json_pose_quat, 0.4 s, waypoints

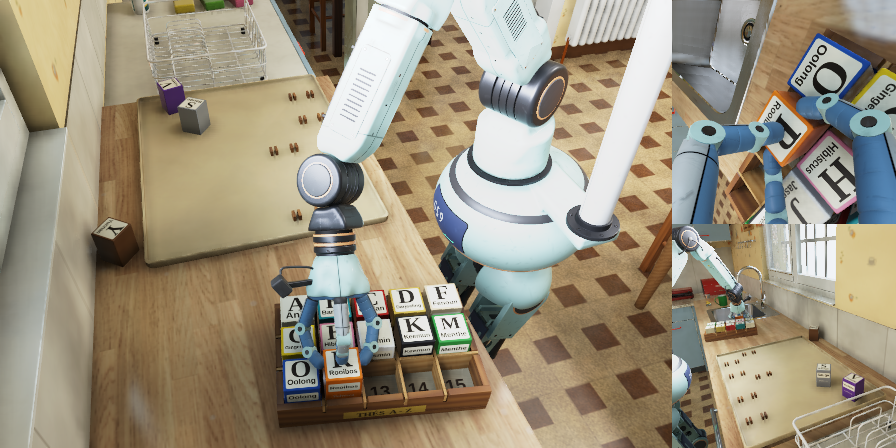R 446 360 95, 13 65 -75, -13 -74 -66, 30, tips 0 -9 137, 30 3 144, -30 4 144. Base. Camera 577 780 764, -21 -70 -68, -96 28 0
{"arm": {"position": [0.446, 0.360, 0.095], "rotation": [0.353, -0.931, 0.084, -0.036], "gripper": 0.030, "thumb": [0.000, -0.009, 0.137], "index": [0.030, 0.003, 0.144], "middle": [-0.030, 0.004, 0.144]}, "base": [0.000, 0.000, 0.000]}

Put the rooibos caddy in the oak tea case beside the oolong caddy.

{"arm": {"position": [0.446, 0.362, 0.095], "rotation": [0.351, -0.932, 0.084, -0.037], "gripper": 0.015, "thumb": [0.000, -0.007, 0.136], "index": [0.003, -0.003, 0.132], "middle": [-0.003, -0.002, 0.132]}}
